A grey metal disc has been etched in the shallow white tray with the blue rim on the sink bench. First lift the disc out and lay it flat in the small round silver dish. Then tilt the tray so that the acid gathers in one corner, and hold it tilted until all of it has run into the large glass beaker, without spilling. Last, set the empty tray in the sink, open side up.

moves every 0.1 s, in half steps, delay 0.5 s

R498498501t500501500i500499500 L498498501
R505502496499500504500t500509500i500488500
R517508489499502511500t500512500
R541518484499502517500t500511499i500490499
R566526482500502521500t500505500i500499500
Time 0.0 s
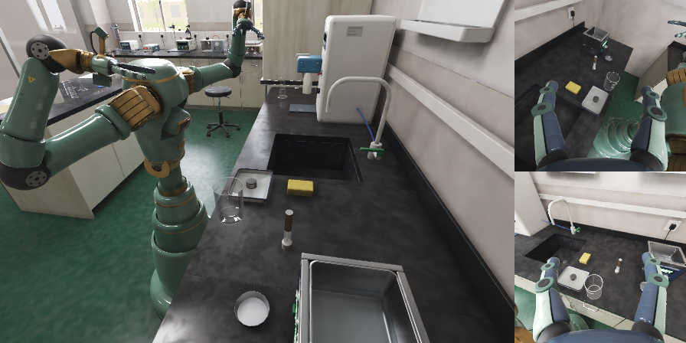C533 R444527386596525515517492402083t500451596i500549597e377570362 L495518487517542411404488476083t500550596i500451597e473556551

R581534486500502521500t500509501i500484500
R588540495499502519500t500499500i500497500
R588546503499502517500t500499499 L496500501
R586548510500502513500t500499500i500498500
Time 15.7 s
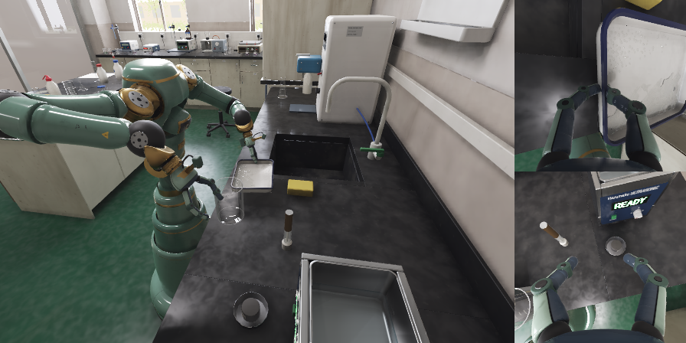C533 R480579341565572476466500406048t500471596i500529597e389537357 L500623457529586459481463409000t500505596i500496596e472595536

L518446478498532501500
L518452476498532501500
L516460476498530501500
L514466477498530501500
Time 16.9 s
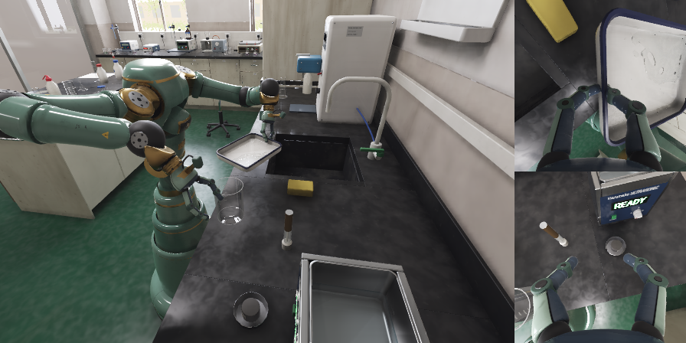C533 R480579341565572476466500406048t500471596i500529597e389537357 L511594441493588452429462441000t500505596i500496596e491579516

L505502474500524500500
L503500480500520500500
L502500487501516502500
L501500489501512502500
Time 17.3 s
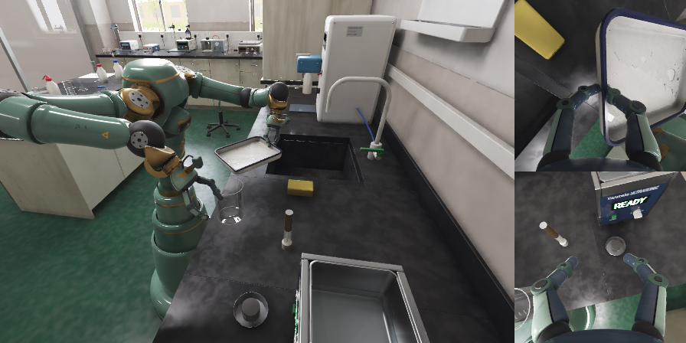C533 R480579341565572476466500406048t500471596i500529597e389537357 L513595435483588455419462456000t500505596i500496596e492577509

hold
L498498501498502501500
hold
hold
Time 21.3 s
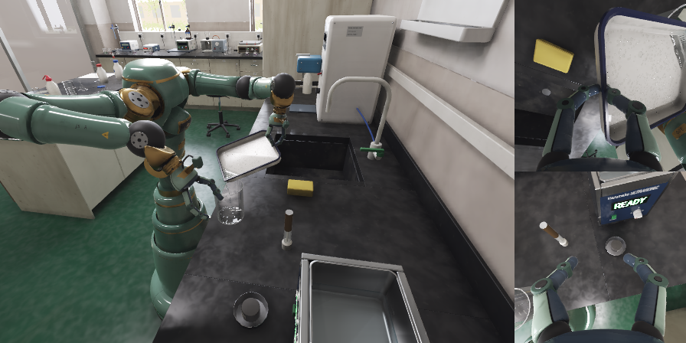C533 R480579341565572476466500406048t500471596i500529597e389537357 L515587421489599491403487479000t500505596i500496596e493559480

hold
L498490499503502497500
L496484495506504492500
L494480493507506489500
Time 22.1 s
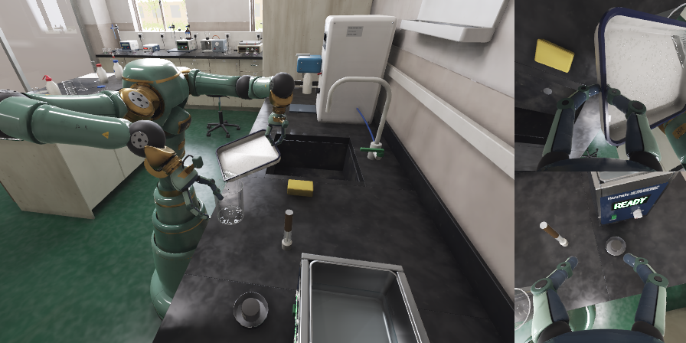C533 R480579341565572476466500406048t500471596i500529597e389537357 L515586421490599493403489480000t500505596i500496596e493559480

L488474489509506481500e487468479
L488476489507506483500
L486478489506508484500
L487480491506508484500
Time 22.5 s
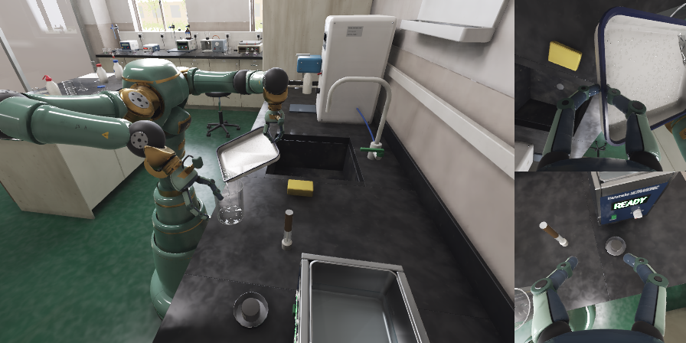C533 R480579341565572476466500406048t500471596i500529597e389537357 L514582418501600500401501484000t500505596i500496596e491554476

L488482493504506486500
L491488497502504493500
L496494501501500498500
hold
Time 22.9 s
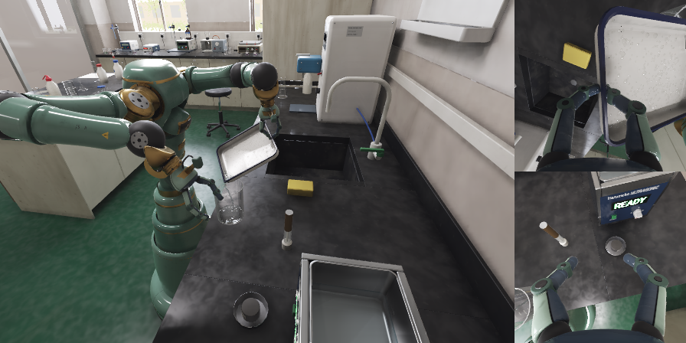C533 R480579341565572476466500406048t500471596i500529597e389537357 L512577415515599506402516489000t500505596i500496596e489547473

L497498505500500500500
hold
hold
hold
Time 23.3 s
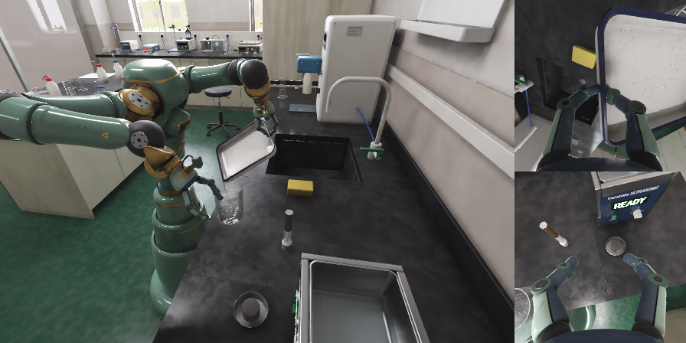C533 R480579341565572476466500406048t500471596i500529597e389537357 L511575413524597508403524494000t500505596i500496596e488544471

hold
hold
hold
hold
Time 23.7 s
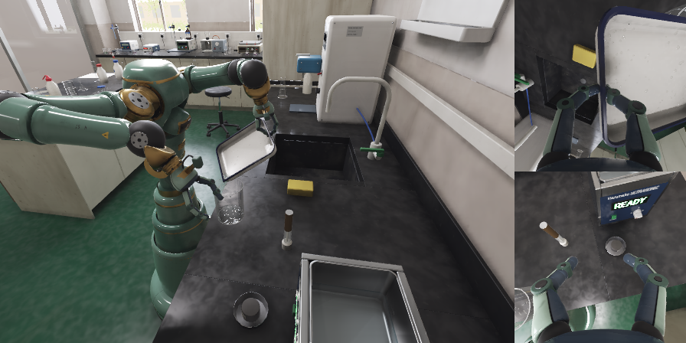C533 R480579341565572476466500406048t500471596i500529597e389537357 L511575414524597508403525493000t500504596i500496596e488544471

hold
hold
hold
hold
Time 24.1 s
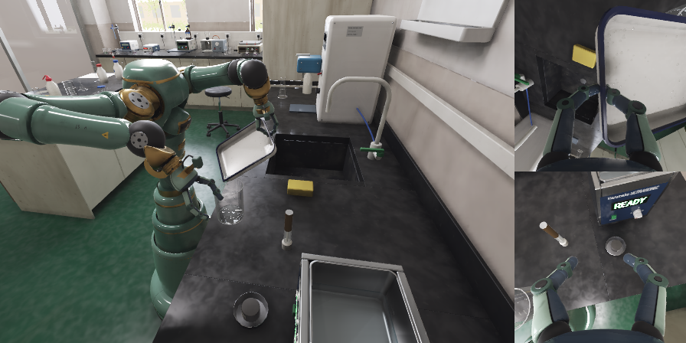C533 R480579341565572476466500406048t500471596i500529597e389537357 L511575414524597508403525493000t500504596i500496596e488544471

hold
hold
hold
hold
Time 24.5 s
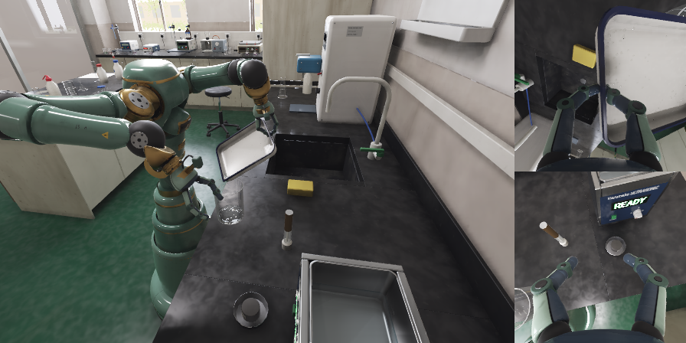C533 R480579341565572476466500406048t500471596i500529597e389537357 L511575414524597508403525493000t500504596i500496596e488544471

hold
hold
hold
hold
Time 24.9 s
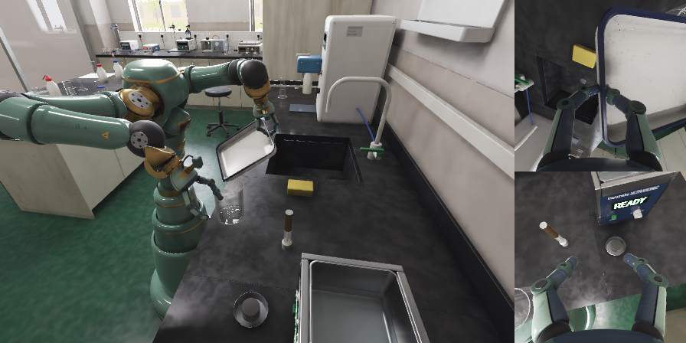C533 R480579341565572476466500406048t500471596i500529597e389537357 L511575414524597508403525493000t500504596i500496596e488544471

hold
hold
hold
hold
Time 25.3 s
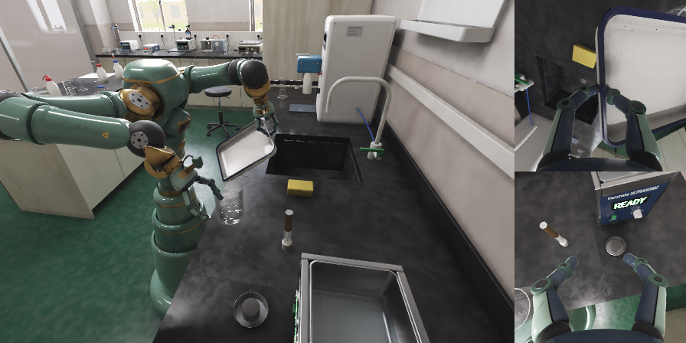C533 R480579341565572476466500406048t500471596i500529597e389537357 L511575414524597508403525493000t500504596i500496596e488544471

hold
hold
hold
hold
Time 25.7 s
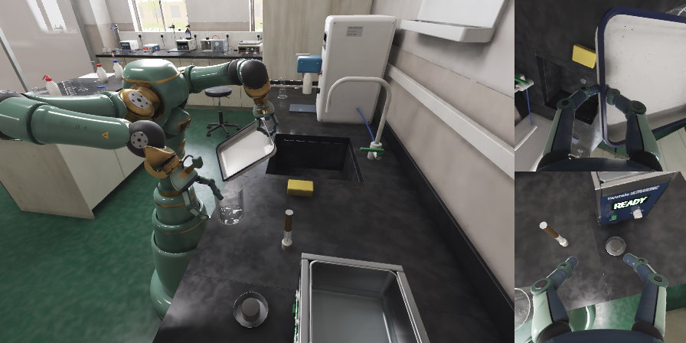C533 R480579341565572476466500406048t500471596i500529597e389537357 L511575414524597508403525493000t500504596i500496596e488544471

hold
hold
hold
hold
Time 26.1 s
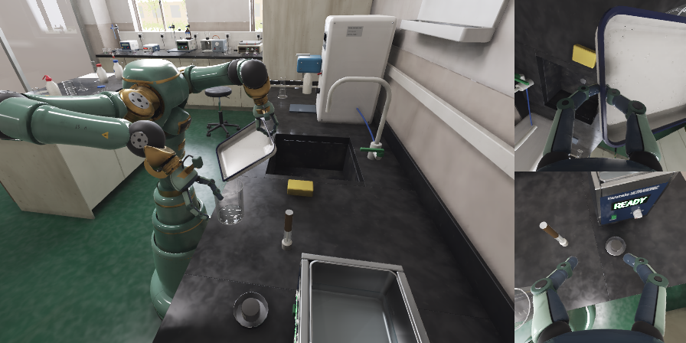C533 R480579341565572476466500406048t500471596i500529597e389537357 L511575414524597508403525493000t500504596i500496596e488544471

hold
L493492498502502493500
L488486493504506484500e491484490
L483482493504508480500e489478493
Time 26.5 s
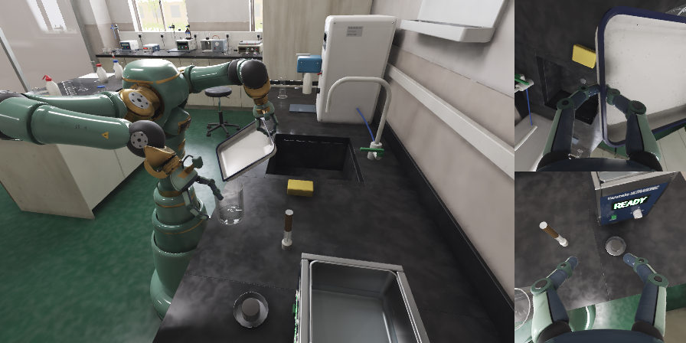C533 R480579341565572476466500406048t500471596i500529597e389537357 L511575414524597508403525493000t500504596i500496596e488544471

R497498503 L481480491505508475500
L478480490505510474500
L477480492504510472500e487476491
L475480495503512470500e484464494
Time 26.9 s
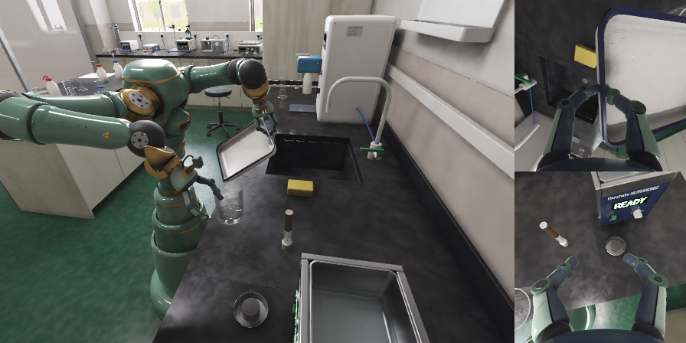C533 R480579341565572476466500406048t500471596i500529597e389537357 L510574413528595509404529495000t500504596i500496596e487543471

L475482495501512468500e484466494
L474482495499512469500
L472482496499514469500
L472482498499514469500
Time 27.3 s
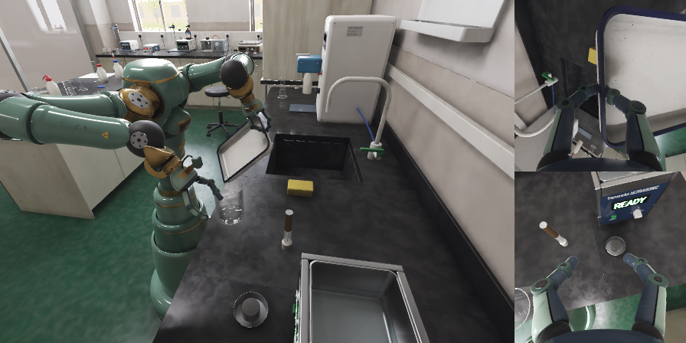C533 R479579341565572476466500406048t500471596i500529597e389537357 L507570410547588510412547503000t500504595i500496596e485539469

L475484499498512471500
L478488502496512474500
L480490504497510476500
L487494504498506486500
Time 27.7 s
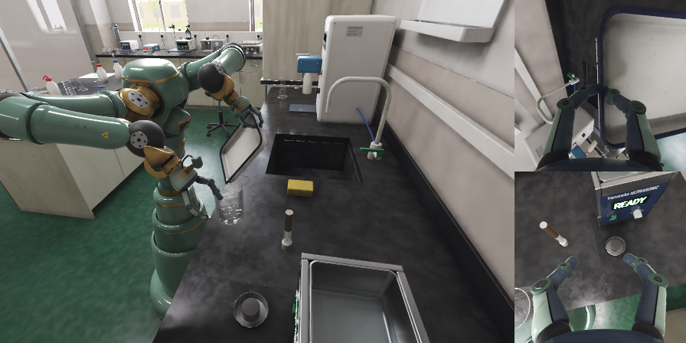C533 R479579341565572476466500406048t500471596i500529597e389537357 L502566408567574505426566511000t500504595i500496596e482532469

hold
hold
hold
hold
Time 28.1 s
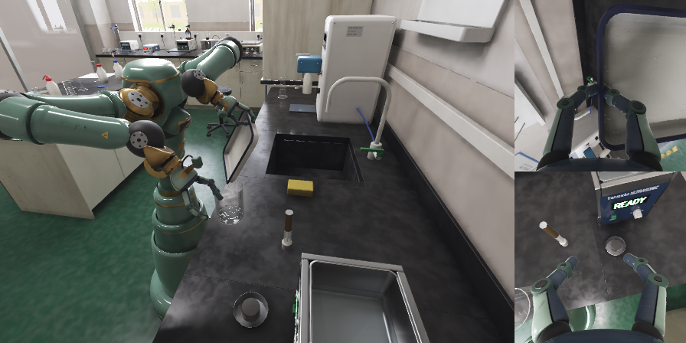C533 R479579341565572476466500406048t500471596i500529597e389537357 L497563408581558497443581516000t500503595i500496596e480527469

hold
hold
hold
L499498502499500498500
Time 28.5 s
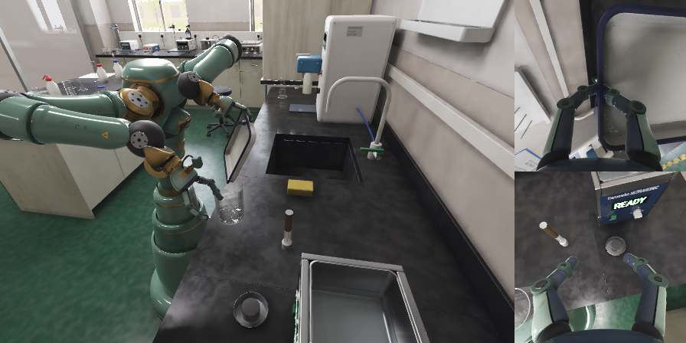C533 R480579341565572476466500406048t500471596i500529597e389537357 L497563408584554495447583516000t500503595i500496596e479526469

hold
L497498503500500500500
hold
hold
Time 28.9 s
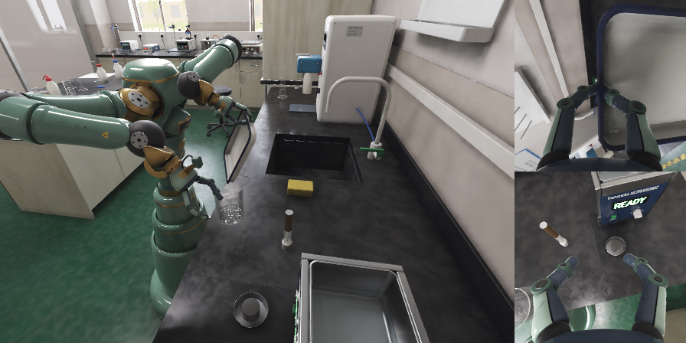C533 R479579341565572476466500406048t500471596i500529597e389537357 L497563408584555495447583516000t500503595i500496596e479526469

hold
hold
hold
Lt500474476
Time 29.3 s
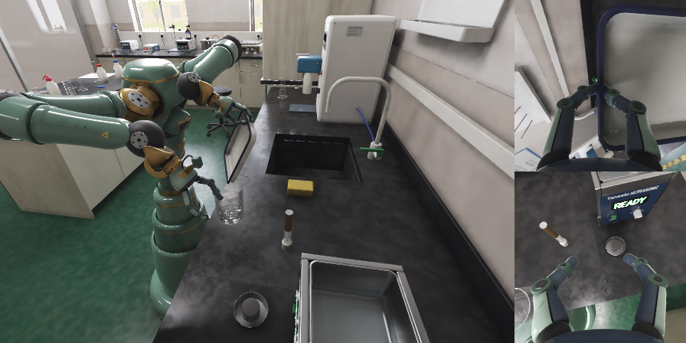C533 R479579341565572476466500406048t500471596i500529597e389537357 L497563408584554495447583516000t500503595i500496596e479526469

hold
hold
hold
hold
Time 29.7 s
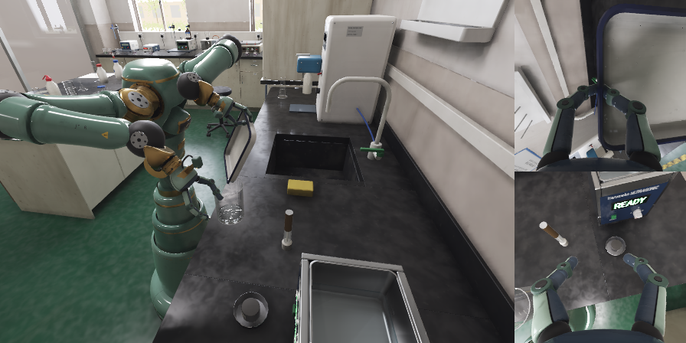C533 R479579341565572476466500406048t500471596i500529597e389537357 L497563408584554495447583516000t500503595i500496596e479526469

hold
hold
hold
hold
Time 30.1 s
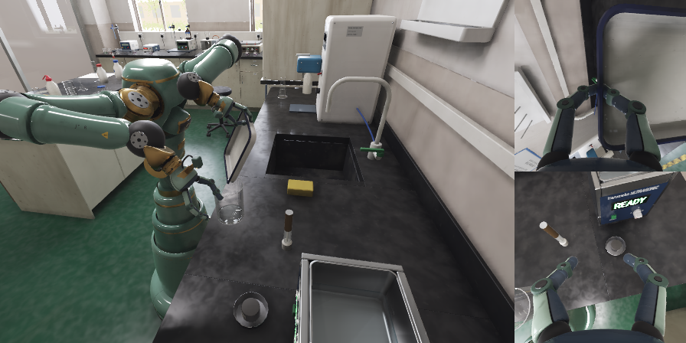C533 R479579341565572476466500406048t500471596i500529597e389537357 L497563408584554495447583516000t500503595i500496596e479526469

hold
hold
hold
hold
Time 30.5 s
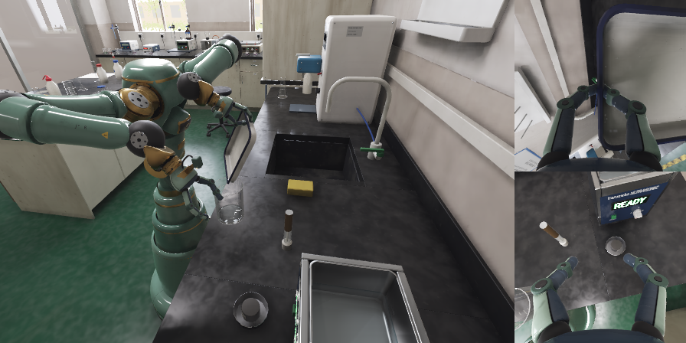C533 R479579341565572476466500406048t500471596i500529597e389537357 L497563408584554495447583516000t500503595i500496596e479526469

hold
hold
hold
L504498505500498506500
